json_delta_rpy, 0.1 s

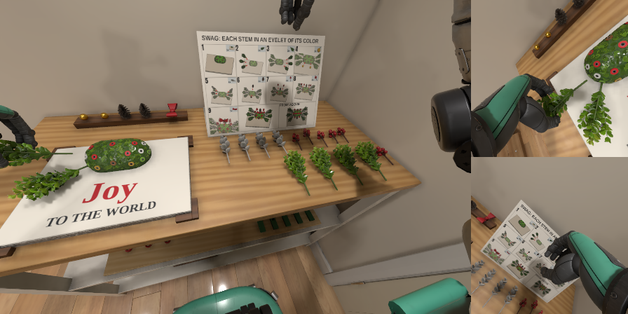R 600 -240 1121, 9 2 -100, 98 16 9, 22, tips 15 29 125, 21 65 125, 4 66 125, -12 66 122, -28 68 109. L 538 368 887, -28 12 -95, -96 -2 28, 37, tips 14 -17 124, 24 -70 126, 6 -68 125, -10 -43 56, -22 -42 51. Base. Head -14 32. Camera 208 -21 1162, 64 -20 -74, -23 -97 7

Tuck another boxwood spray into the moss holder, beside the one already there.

{"left": {"position": {"x": 1.1, "y": -3.5, "z": -5.4}, "grip": 0.23, "thumb": {"thumb_x": 0.4, "thumb_y": 2.0, "thumb_z": 1.0}}}
